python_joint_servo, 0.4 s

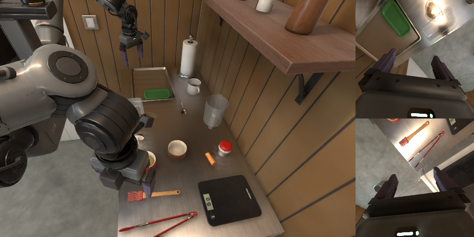R joints 3 135 25 130 -71 50 -94, 325 -320 330, 1 1 -100, 89 -46 0, 94. L joints -1 132 17 128 -70 39 -85, 353 366 279, 2 0 -100, -73 -68 -1, 94. Torso joints 505. Base. Camera 371 -512 735, 19 67 -72, 98 -20 7
right.servo_j([0.056, 2.361, 0.440, 2.271, -1.247, 0.873, -1.635])
right.gripper.move(0.094)
left.servo_j([-0.025, 2.296, 0.296, 2.227, -1.219, 0.685, -1.477])
left.gripper.move(0.094)
torso.move(0.505)
base.move(0.000, 0.000, 0.000)

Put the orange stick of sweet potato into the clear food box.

right.servo_j([0.079, 2.289, 0.395, 2.299, -1.236, 0.818, -1.646])
right.gripper.move(0.054)
left.servo_j([-0.021, 2.274, 0.284, 2.232, -1.212, 0.658, -1.460])
left.gripper.move(0.054)
base.move(0.001, 0.000, 0.000)
